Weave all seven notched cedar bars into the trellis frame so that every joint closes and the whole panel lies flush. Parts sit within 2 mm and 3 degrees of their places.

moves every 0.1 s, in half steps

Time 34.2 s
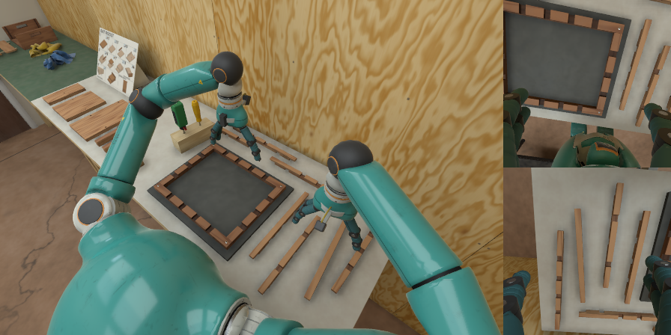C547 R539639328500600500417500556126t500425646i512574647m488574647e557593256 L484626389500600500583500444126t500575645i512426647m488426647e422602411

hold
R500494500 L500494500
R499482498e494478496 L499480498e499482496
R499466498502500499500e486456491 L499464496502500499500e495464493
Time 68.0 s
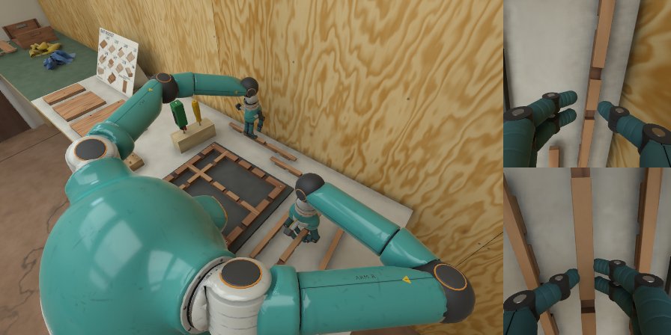C547 R531682348500600500425500566012t500484644i512513646m488513646e572615286 L501681473510599512563484576023t500521645i512481646m488480646e427605438

L521520515503516497500
L509514507502508499500
hold
hold
hold
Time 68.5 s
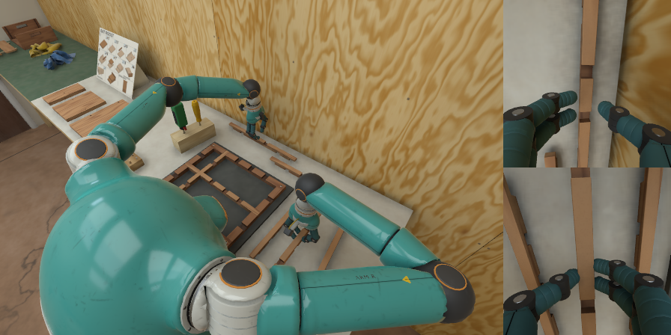C547 R531682348500600500425500566012t500484644i512513646m488513646e572615286 L503683474512599512567483573023t500521645i512481646m488480646e430608437

R490490513497500499500
R477480528496500500500
R457474551492500501500
R440476568492500501500
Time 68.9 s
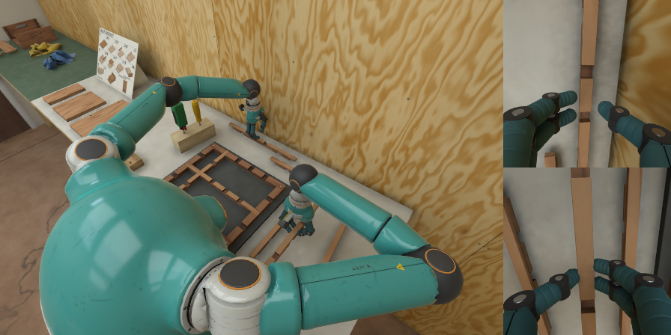C547 R526679353500600497425502566012t500484644i512513646m488513646e571616296 L503683474512598513567483573023t500521645i512481646m488480646e430608437

R431482578494498500500
R428488579
R427494582e454502608
R427498582 L500500500
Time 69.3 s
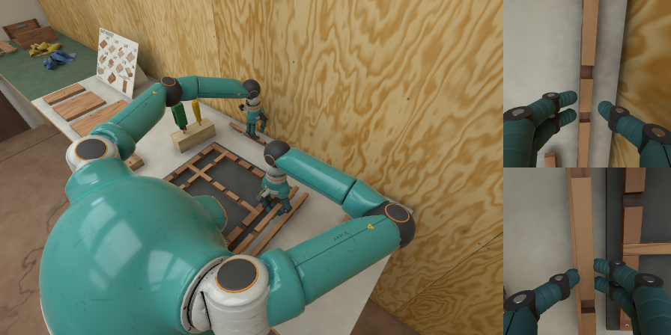C547 R511676370500600493424504565012t500484644i512513646m488513646e563617320 L503683475512599513567483573023t500521645i512481646m488480646e430608437

R427504584
R428510586
R433518582502500499500
R440524572
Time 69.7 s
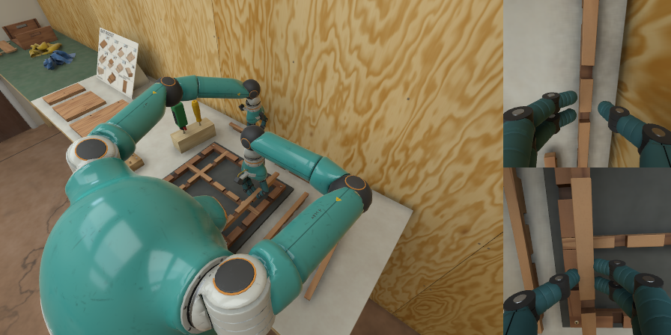C547 R496678388500600493424505565012t500484644i512513646m488513646e549619339 L503683475512599513567483573023t500521645i512481646m488480646e430608437

R457530551
R476530526
R490520508
hold
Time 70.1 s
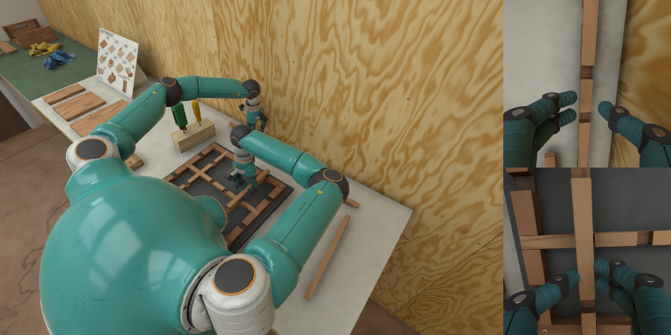C547 R489684395500600493424504565012t500484644i512513646m488513646e541622346 L503683475512599513567483573023t500521645i512481646m488480646e430608437

hold
hold
R504506499502500499500
R506512498504500500500
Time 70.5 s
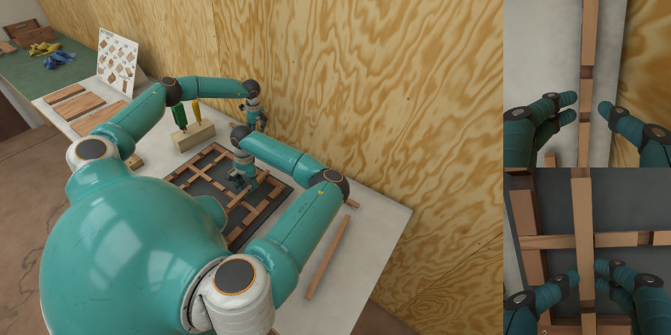C547 R489684395500600494424504565012t500484644i512513646m488513646e542623345 L503683475512598513567483573023t500521645i512481646m488480646e430608437

R504514499
R502512499
R499508496
R495508493
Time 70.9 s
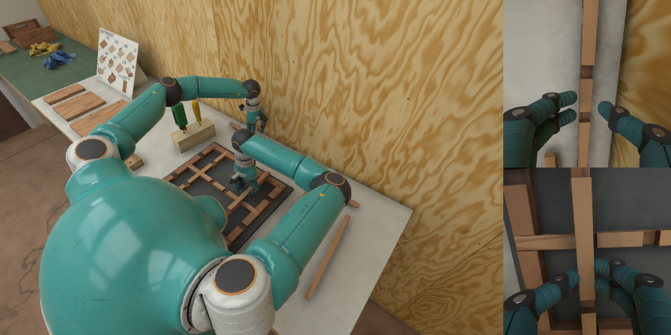C547 R490686395500600496424503565011t500484644i512513646m488513646e542624344 L503683475512598513566483573023t500521645i512481646m488480646e430608437

R496514495
R500516500
R503510501
R501506502
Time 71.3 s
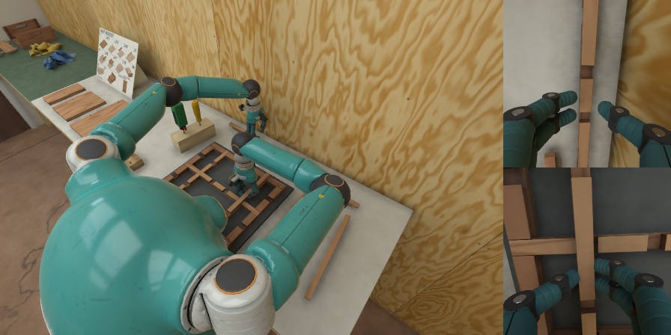C547 R490688394500600496424503565011t500484644i512513646m488513646e542625344 L503683475512598513567483573023t500521645i512481646m488480646e430608437

R493506505
R490506508
R497508508503500503500
R506506504507500508500
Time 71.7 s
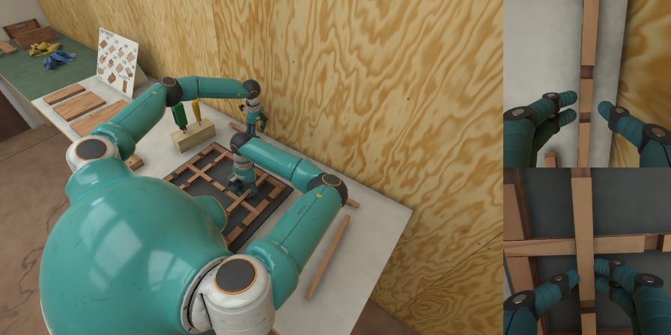C547 R489690395500600496424502565012t500484644i512513646m488513646e541626344 L503684475512599512567483573023t500521645i512481646m488480646e430608437

R507508502508500510500
R506512500507500508500
R504510500t500524488i500479490m500480490
hold
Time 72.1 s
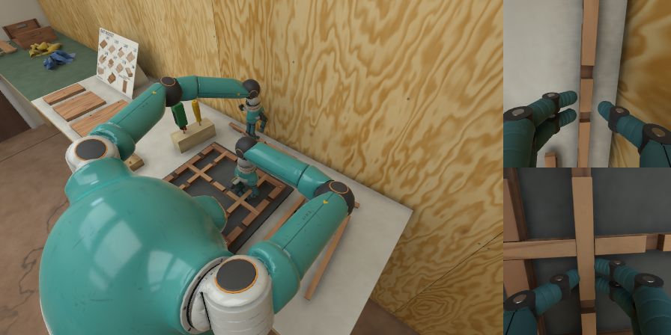C547 R489691395494600501424495565011t500485644i512513646m488513646e545628341 L503683475512598513566483573023t500521645i512481646m488480646e430608437

hold
Rt500513495i500489496m500489496 L505514502
R503502503t500501500i500500501m500500501 L510530503
Rt500499500i500501500m500501500 L509542501
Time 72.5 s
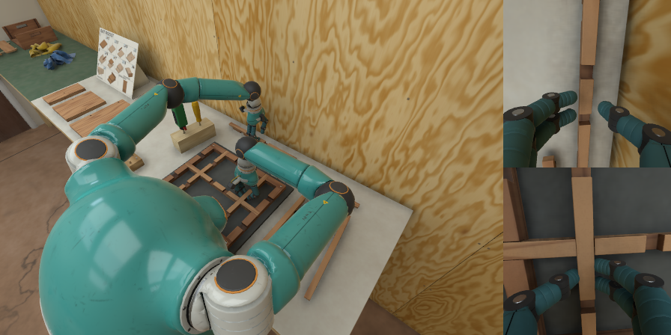C547 R489691395494600501424495565013t500484645i512514647m488514646e545628341 L504686475512599512566483573023t500521645i512481646m488480646e431610436

R503498501t500497500i500502500m500502500 L508544503
R502484499t500497499i500503499m500503499e504484500 L504536505
R507468495500502500500t500492500i500510499m500509499 L503522503
R526456477500508500500m500509500 L500510500493500505500
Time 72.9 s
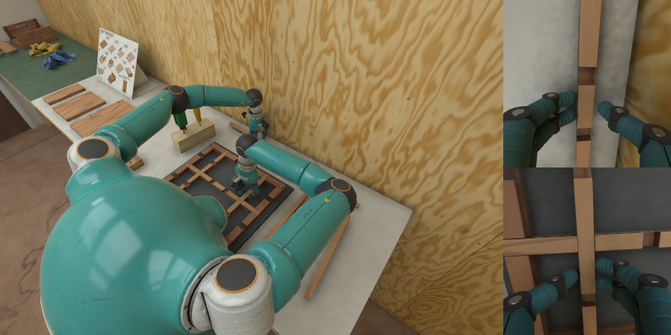C547 R490688395494600501424495565022t500479644i512519647m488518646e546626341 L505694475512599512567483573024t500521645i512481646m488480646e434615435

R546450459500514500500t500495501 L496504495487500511500
R563456446499520498500i500502500 L496500495484500515500
R571464440499524498500 L496498495486500514500t500496500i500503500m500503500
R571470434497524499500 L496500495489500511500t500495500i500504500m500504500
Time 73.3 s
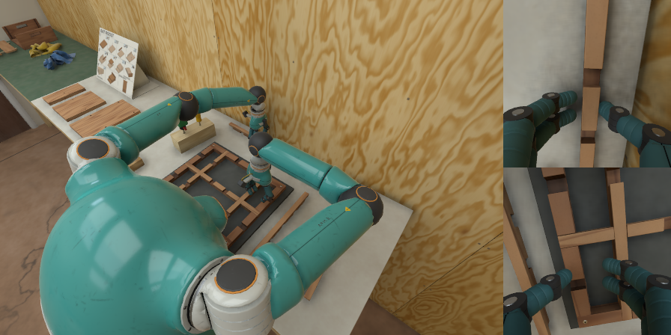C547 R502678384495600502434495575033t500474645i512525646m488525646e557621329 L504694474503600502567497574023t500520645i512481646m488481646e443619430

R570472432497524499500 Li500504500m500504500
R572472431497524499500 Lt500495500i500504500m500504500
R577472432499524498500e541468407 Lt500501500i500504500m500504500
R578474431499524498500 Lt500496498i500503499m500503499
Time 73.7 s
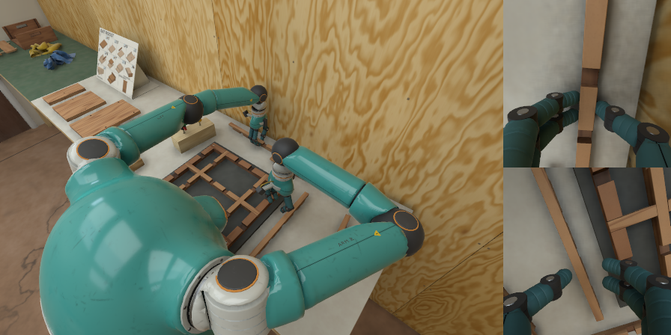C547 R518672370496600503448496586033t500474645i512525646m488525646e567616310 L503694474501600500568500574016t500517646i512485647m488484647e446620428

R577480434497526499500 Lt500485494i500510496m500510496
R577482434496526500500 Lt500475488i500516493m500517493
R577482434497524497500 Lt500473486i500519491m500519491
R575482433497524497500 L500494500i500520491m500520491
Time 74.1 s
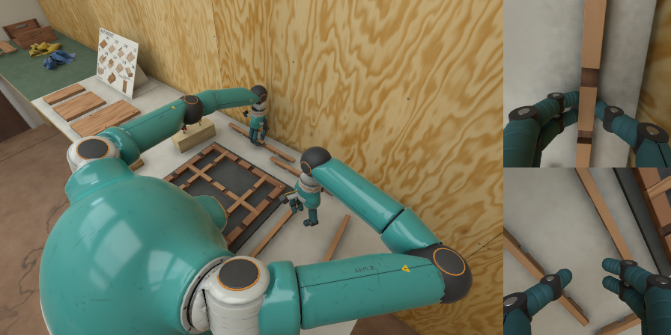C547 R535668355498600502465498594033t500474645i512525646m488525646e572610289 L503694474501600500568500574012t500515645i512486646m488485646e446620428

R576482430497526499500 L501488497
R574484431497526499500 L501474497
R571486430497524499500 L499464498
R572490431497524499500 L498454501
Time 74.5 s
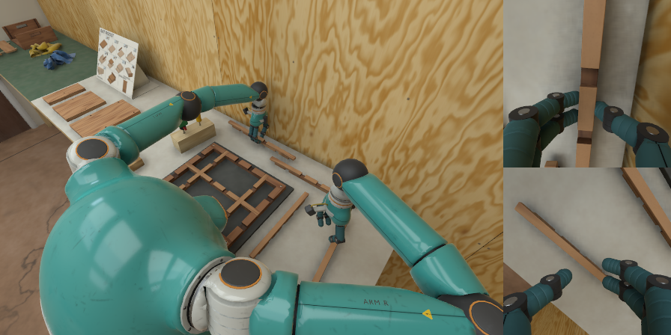C547 R550664340499600501483499599033t500474645i512525646m488525646e570603268 L503689474501600500567499574012t500514645i512486646m488485646e444616430

R571492438499522498500 L498452501
R557496454499518498500 L499468498498500501500
R537500469497512499500
R518504485
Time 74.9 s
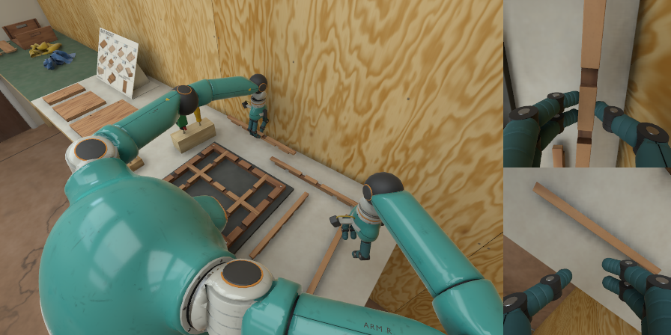C547 R562663330500600500497500600033t500474645i512525646m488525646e566598256 L503683473500600500567500574012t500514645i512486646m488485646e443612431

R507502495500502500500
hold
hold
L503490486502500499500
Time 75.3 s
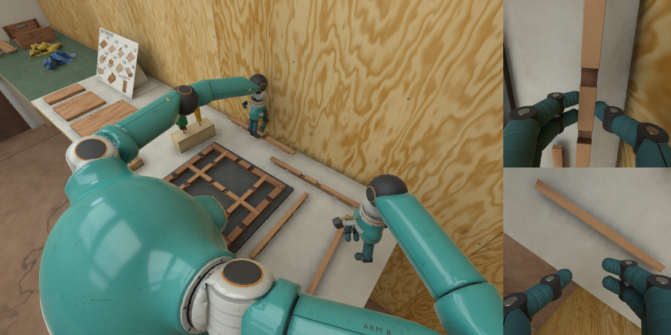C547 R563664329500600500498500600033t500474645i512525646m488525646e566598255 L503683473500600500567500574012t500514645i512486646m488485646e443612431

L502480467
L498476445503498497500
L495482427502498495500
L489482410503498497500
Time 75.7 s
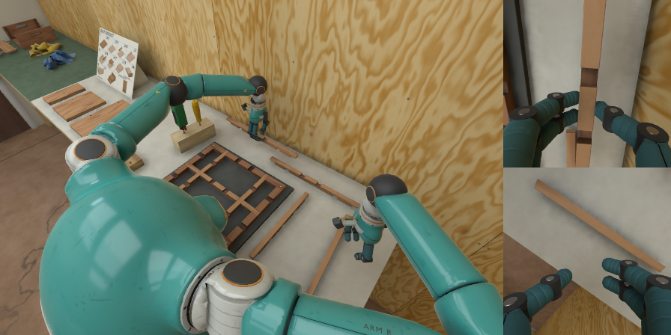C547 R563664329500600500498500600033t500474645i512525646m488525646e566598255 L503679463503600502567497574012t500514645i512486646m488485646e433606435

L481482400e454458514
L469486396e455460511
L456492397498498501500e452468510
L444500404e450476509
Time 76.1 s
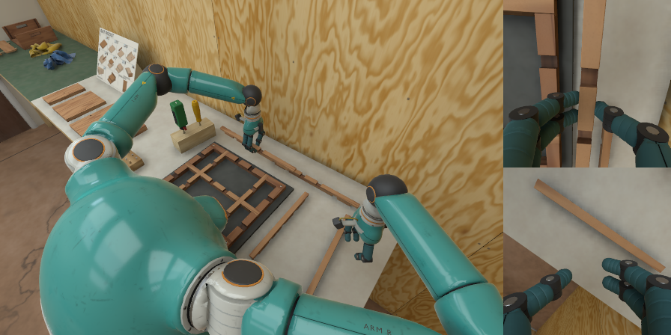C547 R563664329499600500498500600033t500474645i512525646m488525646e566598255 L497676441503600504566495575012t500514645i512486646m488485646e423597438

L432508413498498501500e448482509
Re499494503 L426516424e447490508
L421524434498498501500e445498508
L434526451e456500504
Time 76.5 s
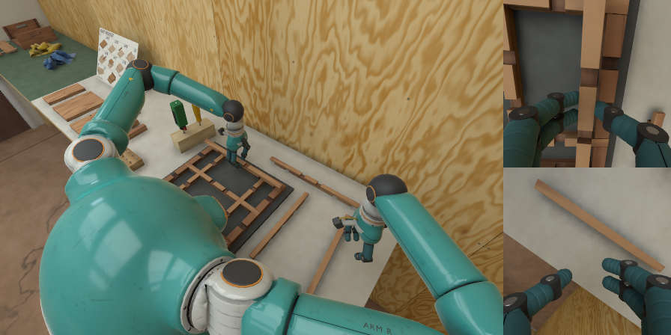C547 R563663329500600500498500600033t500474645i512525646m488525646e566597255 L482678425504600504565495576012t500514645i512486646m488485646e411594440

L453540467
L478530483498500501500
hold
hold
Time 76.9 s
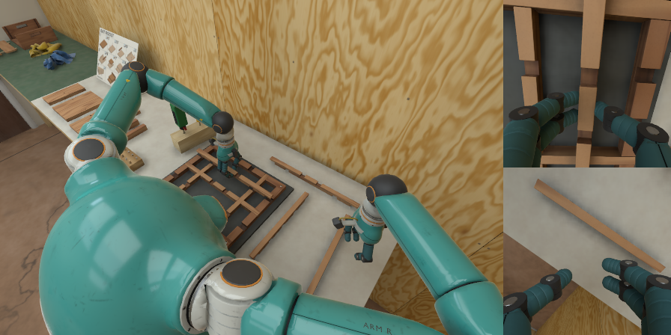C547 R563664329500600500498500600033t500474645i512525646m488525646e566597255 L475685420503600503564496577012t500514645i512486646m488485646e408597440

hold
L500500500
L503504501
L505508502
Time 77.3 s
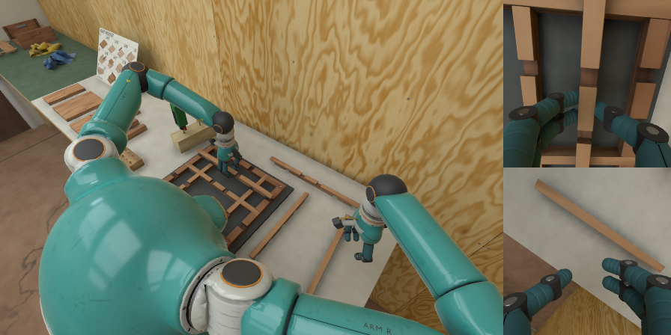C547 R563664329500600500498500600033t500474645i512525646m488525646e566597255 L475685420503600503564496576012t500514645i512486646m488485646e408597440

L505510502t500476487i500521490m500521490
L502508499
L498508501
L493506505
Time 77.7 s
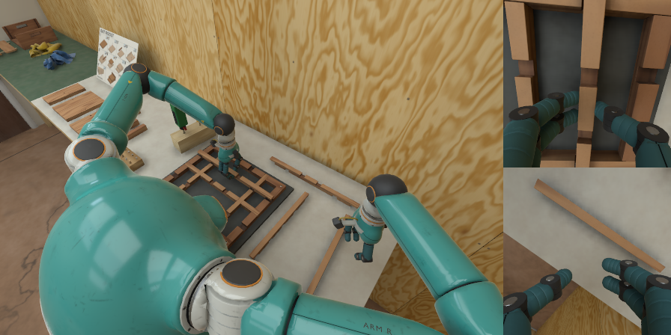C547 R563664329500600500498500600033t500474645i512525646m488525646e566597255 L475687420503600503564496576012t500514645i512486646m488486646e409598441

L494506507
L497510503
L498514501
hold
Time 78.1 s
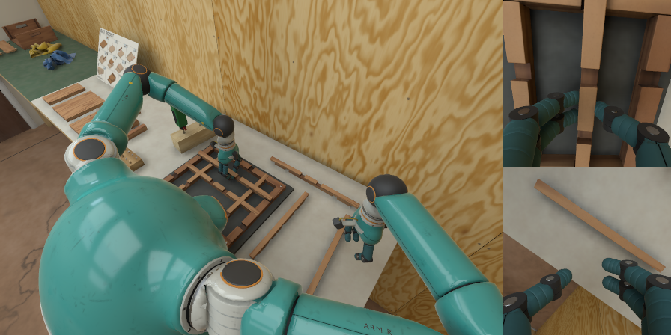C547 R563664329500600500498500600033t500474645i512525646m488525646e566597255 L475689420503600502564496576012t500514644i512486646m488485646e409599441

L497504499
L493500494
L495502491499500503500
L501502497494500507500
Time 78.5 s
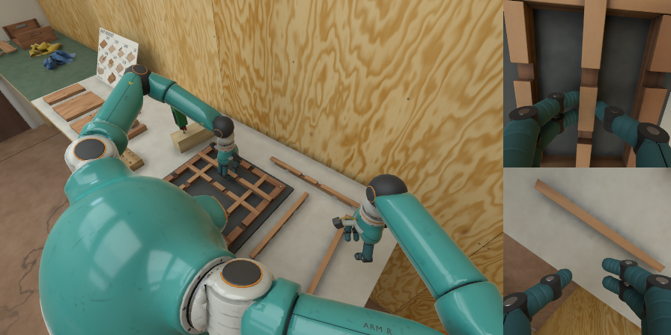C547 R563664329500600500498500600033t500474645i512525646m488525646e566597255 L475689420502600502564497576012t500515645i512486646m488486646e409599441

L504506500490500508500
L503512503490500508500
L501512504
hold
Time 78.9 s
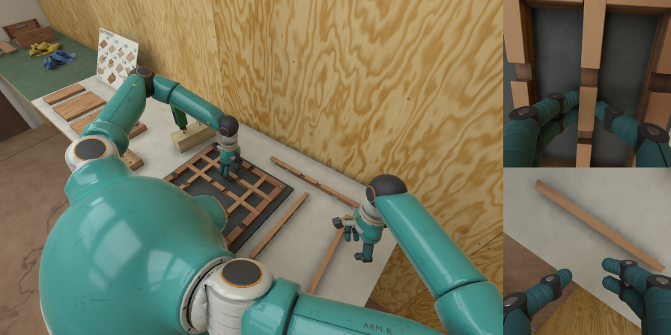C547 R563664329500600500498500600033t500474645i512525646m488525646e566597255 L475691420497600496564504576012t500515645i512486646m488486646e411601441

L501502502500500500500
L501500502
hold
R498496511500502500500 Lt500487495i500511496m500511496
R496490529500506500500 L501498502t500501500i500501500m500501500
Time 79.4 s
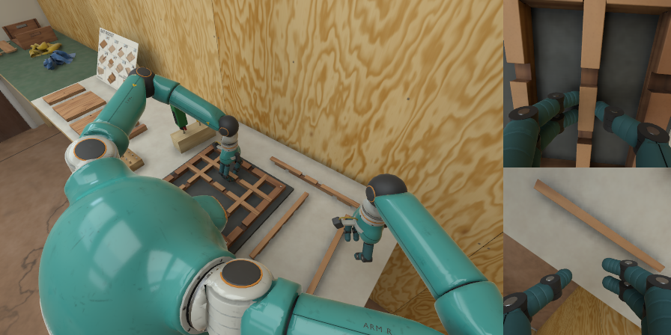C547 R563663330500600500498500600033t500474645i512525646m488525646e566597256 L475691420497600496564504576012t500515645i512486646m488486646e411602441

R493488554500514500500 L501496502t500502500i500499500m500499500
R488494580500520500500 Lt500502500i500498500m500498500
R487502599500524500500 L500490500t500503499i500497499m500497499
R490508607500526500500 L500476500t500507500i500492499m500493499
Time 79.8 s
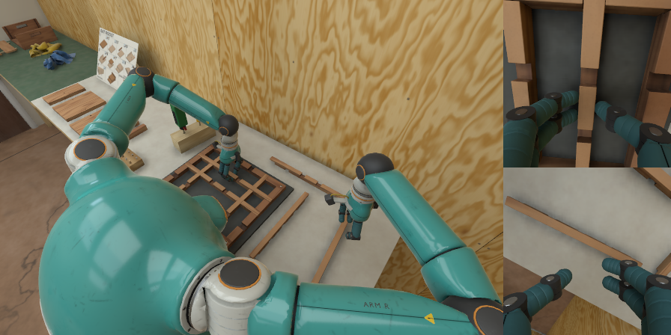C547 R561662346499600500511500599033t500474645i512525646m488525646e571603272 L475690420497600497564504576018t500518645i512483646m488483646e411601441

R490512607499526498500 L482460503500502500500t500507501i500492500m500492500
R487514606499526498500 L449452507500506500500t500506501m500494501
R486518604500526500500e491518604 L420454509500510500500e417462496
R487520606502526499500 L407462508500512500500e404466490
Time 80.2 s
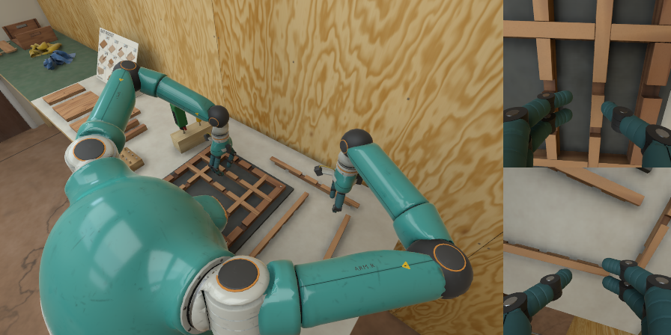C547 R559665369499600499531501595033t500474645i512525646m488525646e571609295 L465681422498600497568504574033t500525645i512476646m488475647e400594440

R486524604502526499500 L402466506500512500500e395472483
R488532601502526499500 L399468505500512500500e387476473
R488534603502526499500 L397468505500512500500
R488534603501526497500 L395470506500512500500
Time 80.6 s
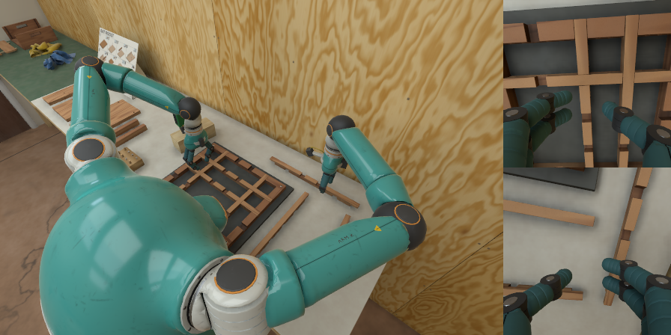C547 R556671391499600499549501587033t500474645i512525646m488525646e564613317 L444673423498600498574503567034t500526645i512475646m488475647e375589434

R487538599502526499500 L394474504500514500500
R487538595502524499500 L396472504502514499500
R488538580502518499500 L394474504502512499500
R492536552501512497500 L393480507500512500500
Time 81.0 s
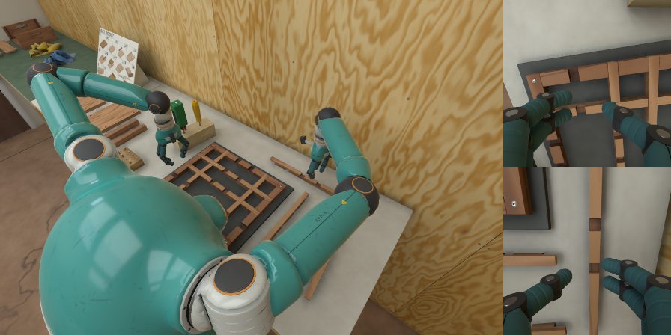C547 R553679411499600499563501578033t500474645i512525646m488525646e551618336 L421668424499600499580501560034t500526645i512475646m488475647e351587419

R497526525 L391484508500514500500e407504397
R499512509502502499500 L391484508500514500500e414508388
L393484507500512500500e428510386
L394488509500512500500e445508390
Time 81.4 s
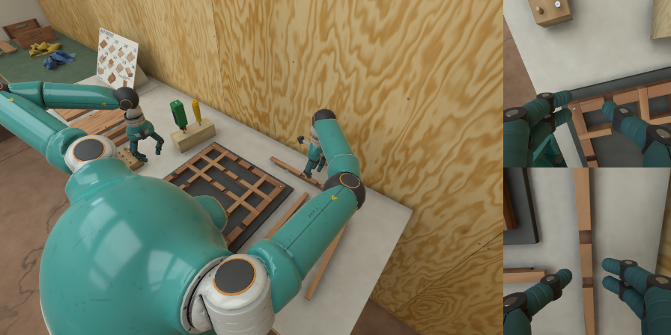C547 R552683414499600500565501576033t500474645i512525646m488525646e548620340 L398664425500600499585500552034t500526645i512475646m488475647e332588395

L410494507500512500500e464506411
L438500505501508502500e478504442
L464502505501506502500
L486502503
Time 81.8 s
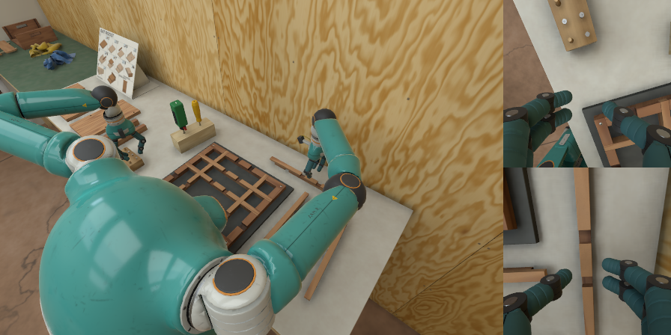C547 R553682414500600500565500576033t500474645i512525646m488525646e548619340 L384664426500600499589500546034t500526645i512475646m488475647e326589381

L498502501500500500500
L500500500
hold
R500506500
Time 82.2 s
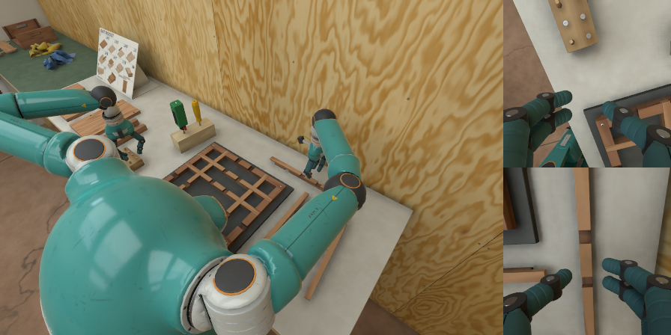C547 R552683414500600500565500576033t500474645i512525646m488525646e548620340 L383664427500600499589500546034t500526645i512475646m488475647e326589381

R497522499
R497536497
R497544499
R498540501t500504500i500496500m500495500
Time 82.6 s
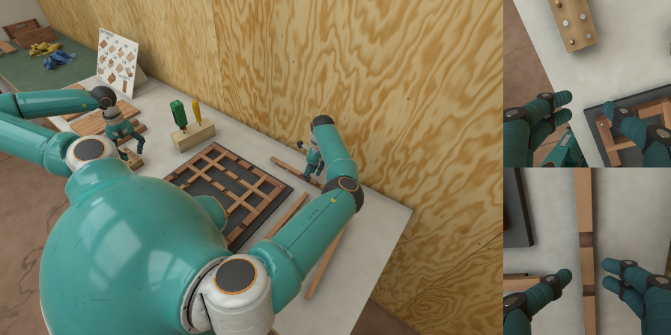C547 R552689414500600500565500576033t500474645i512525646m488525646e548623340 L383664427500600499589500546034t500526645i512475646m488475647e326589381

R500530500
R502516499t500504500i500496500m500495500
Rt500504500i500496500m500495500
R500502500t500504500i500496500m500495500
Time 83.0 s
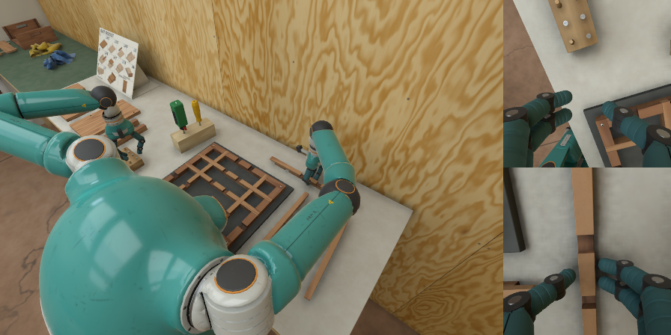C547 R552693414500600500565500576024t500479645i512520646m488519647e547625340 L383664427500600499589500546034t500526645i512475646m488475647e326589381

Rt500504500i500496500m500495500
Rt500504500i500496500m500495500
Rt500504500i500496500m500495500
R498498501t500499500i500496500m500500499
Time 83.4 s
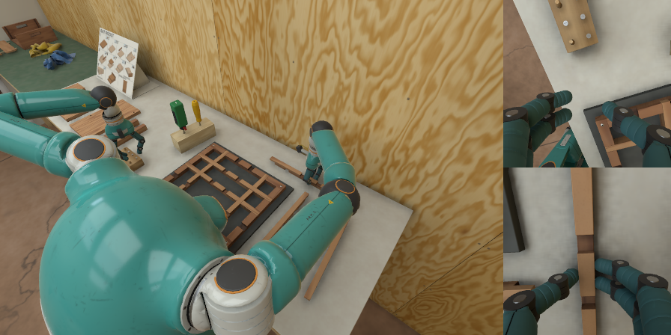C547 R552693414500600500565500576016t500483645i512516646m488515647e547626340 L383664427500600499589500546034t500526645i512475646m488475647e326589381

R498494501t500501500i500499500m500498499
R498482501t500511496i500493498m500491497
R500468500t500522490i500487494m500484494
R501458502t500527486i500480491m500479491e508472499
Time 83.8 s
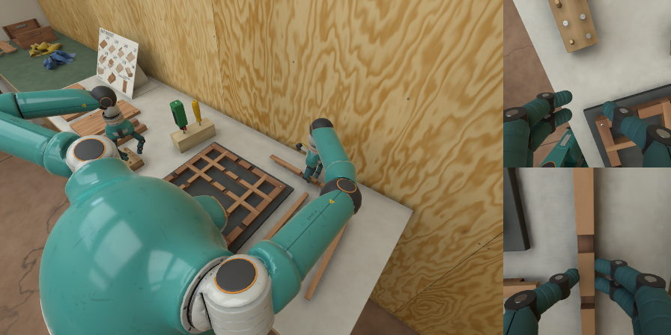C547 R552690414500600500565500576013t500484645i512515646m488514646e547624340 L383664427500600499589500546034t500526645i512475646m488475647e326589381

R503452501e506468500
R501460502i500480491m500478491
hold
hold
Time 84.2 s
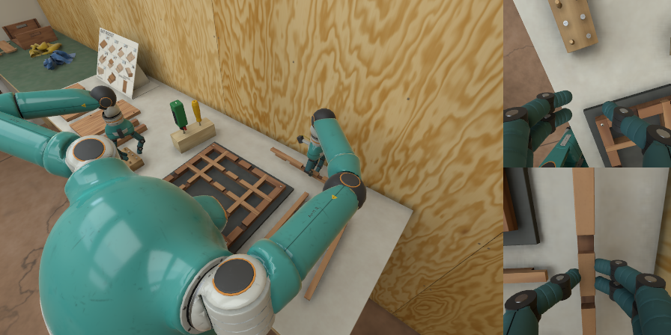C547 R552682414500600500565500576012t500485645i512514646m488514647e548619340 L383664427500600499589500546034t500526645i512475646m488475647e326589381

hold
R500498500
R492494497
R478488493
